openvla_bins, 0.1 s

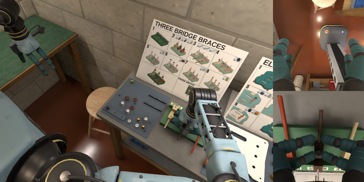R 202 154 716, -2 59 81, -88 -40 27, 8, tips 19 -12 109, 19 12 109, -19 13 109, -19 -13 109. L -404 -112 695, -2 59 81, 86 43 -29, 112, tips 19 66 131, 19 -66 131, -19 -66 131, -19 66 131. Base. Camera 1553, 2 -59 -81

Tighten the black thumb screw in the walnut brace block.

130 128 128 129 109 102 0 128 130 128 128 126 128 128 126 128 128 130 128 128 128 128 128 128 128 255 128 128 128 128 128 128 128 128 128 128 128 128 128 128 128
